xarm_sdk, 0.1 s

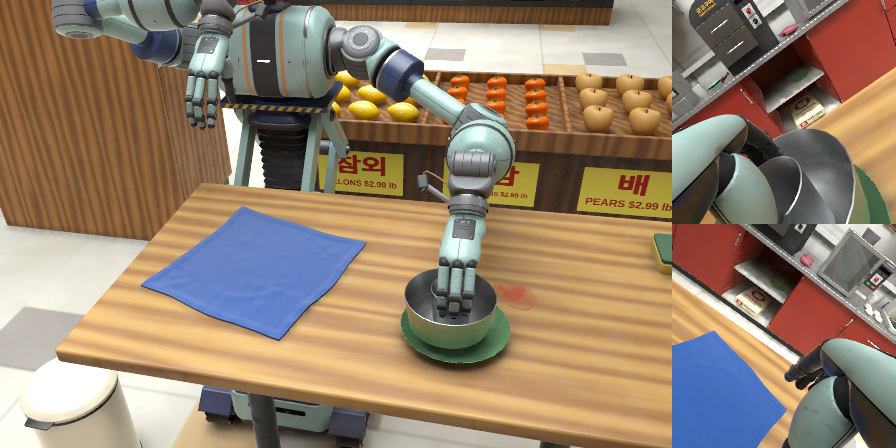R 453 32 281, 0 0 -100, 100 0 0, 96, tips 15 -12 123, 21 106 124, 4 106 125, -13 107 122. L 671 494 68, 17 -1 -98, -98 0 -17, 62, tips 15 -8 124, 21 -84 125, 4 -85 125, -13 -80 121. Camera 1468 531 717, -81 -23 -54, -24 97 -4
right.set_servo_cartesian([452.5, 32.1, 281.1, 179.9, 0.1, 89.9])
right.set_gripper_position(850)
right.move_thumb(14.9, -12.0, 123.1)
right.move_index(21.1, 105.6, 124.2)
right.move_middle(3.9, 106.3, 125.3)
right.move_ring(-12.6, 106.7, 121.6)
left.set_servo_cartesian([671.1, 494.2, 67.8, -170.0, -0.7, -90.3])
left.set_gripper_position(549)
left.move_thumb(14.6, -7.9, 124.2)
left.move_index(21.1, -84.3, 125.3)
left.move_middle(3.5, -85.4, 125.5)
left.move_ring(-12.9, -79.5, 121.3)

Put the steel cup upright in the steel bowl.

right.set_servo_cartesian([452.7, 32.3, 281.1, 179.9, 0.1, 89.9])
left.set_servo_cartesian([670.9, 494.1, 67.6, -170.0, -0.7, -90.4])
left.set_gripper_position(557)
left.move_thumb(14.6, -6.9, 124.2)
left.move_index(21.1, -85.3, 125.3)
left.move_middle(3.5, -86.4, 125.5)
left.move_ring(-12.9, -81.5, 121.3)
